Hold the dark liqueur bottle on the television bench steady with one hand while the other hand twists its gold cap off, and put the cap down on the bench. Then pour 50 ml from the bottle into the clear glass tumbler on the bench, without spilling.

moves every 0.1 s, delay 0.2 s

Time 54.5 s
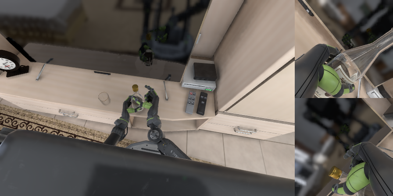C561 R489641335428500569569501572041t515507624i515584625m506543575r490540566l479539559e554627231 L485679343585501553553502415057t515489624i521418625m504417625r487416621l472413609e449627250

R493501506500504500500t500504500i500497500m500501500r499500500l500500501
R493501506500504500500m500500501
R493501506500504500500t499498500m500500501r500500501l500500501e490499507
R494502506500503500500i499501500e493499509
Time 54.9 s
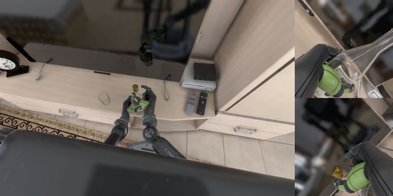C561 R486641338431500573573501569032t515515624i516578625m506544574r490540566l479539560e549627233 L485679343585501553553502415057t515489624i521418625m504417625r487416621l472413609e449627250

R494502505500503500500e493499509
R495501504500503500500e495499507
R496501503e498499506
Re500500504
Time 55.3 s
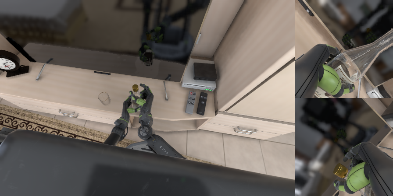C561 R484641340435500576576500565033t515514624i515579625m506544575r490540567l479539560e546626237 L485679343585501553553502415057t515489624i521418625m504417625r487416621l472413609e449627250

hold
hold
hold
hold
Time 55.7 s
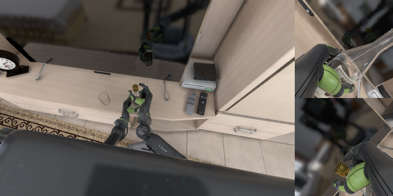C561 R483641340435500576576500565033t515514624i515579625m506544575r490540567l479539560e546626238 L485679343585501553553502415057t515489624i521418625m504417625r487416621l472413609e449627250

hold
R501503500
hold
R500502500
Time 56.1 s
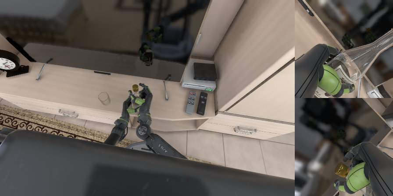C561 R483641340435500576576500565033t515514624i515579625m506544575r490540567l479539560e546626238 L485679343585501553553502415057t515489624i521418625m504417625r487416621l472413609e449627250

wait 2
Rt500505500i500495500
hold
Rt500505500i500495500
Rt500504500i500495500
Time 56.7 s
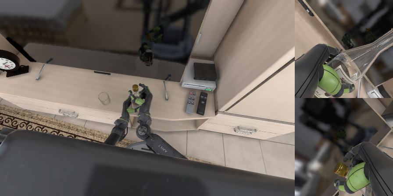C561 R483641340435500576576500565028t515517624i515576625m506543574r490540567l479539560e546626238 L485679343585501553553502415057t515489624i521418625m504417625r487416621l472413609e449627250

Rt500504500i500495500
Rt500504500i500495500
Rt500504500i500495500
Rt500504500i500495500
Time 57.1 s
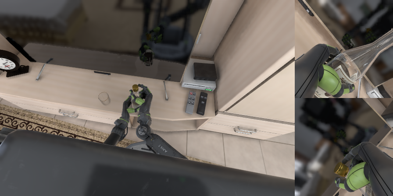C561 R483641340435500576576500565020t515522624i515571625m506543574r490540567l479539560e546626238 L485679343585501553553502415057t515489624i521418625m504417625r487416621l472413609e449627250

Rt500504500i500495500
Rt500501500i500499500
Rt502519495i503481494m500500498r500500498l500500499
Rt504537484i506464483m500500497r500500497l500500497
Rt507549473i510453471m500500497l501500497
